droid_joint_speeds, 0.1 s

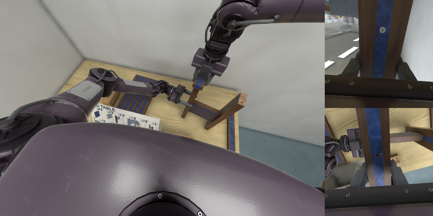R joints 128 21 -117 104 -69 32 5, 455 -66 421, -1 1 -100, -24 -97 0, 44. L joints 60 21 -115 59 30 62 74, 464 -77 230, -26 -97 0, 97 -26 0, 64. Torso joints 821. Base. Camera 116 16 790, 42 11 -90, 25 -97 0

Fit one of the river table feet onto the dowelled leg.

[-0.08, -0.01, -0.03, 0.00, 0.04, -0.08, 0.02, 0.69, -0.01, 0.00, 0.01, -0.01, 0.00, 0.01, 0.00, 0.51, 0.000, 0.000, 0.000, 0.00]
